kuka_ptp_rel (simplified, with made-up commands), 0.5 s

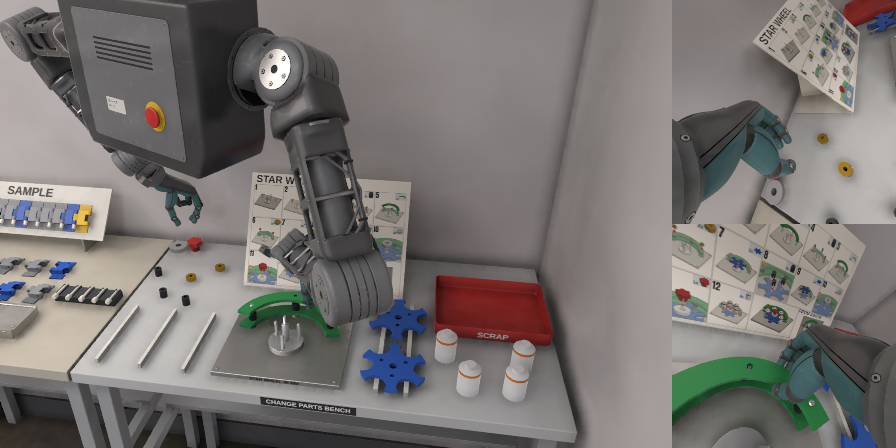R joints -25 36 -48 117 -31 -54 74, 229 -117 60, -1 9 -100, 100 0 -1, 24, tips 15 27 124, 24 66 125, 7 67 125, -10 42 56. L joints -57 92 -17 131 -37 -33 103, 221 320 141, 0 0 -100, -94 34 0, 25, tips 15 -27 124, 24 -67 126, 7 -67 125, -10 -40 66. Torso joints 639. Base. Camera -622 -822 860, 70 53 -48, 60 -80 0

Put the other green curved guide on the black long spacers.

R: PTP_REL {A1 0.52, A2 0.25, A3 -0.92, A4 -0.92, A5 -1.19, A6 0.24, A7 1.48}
R: GRIP(9.6)
R: SET_thumb({thumb_x 1.4, thumb_y -0.8, thumb_z -0.1})
R: SET_ring({ring_x 0.0, ring_y 1.4, ring_z -0.5})
L: PTP_REL {A1 -0.03, A2 -0.08, A3 0.03, A4 -0.02, A5 0.02, A6 0.03, A7 -0.09}
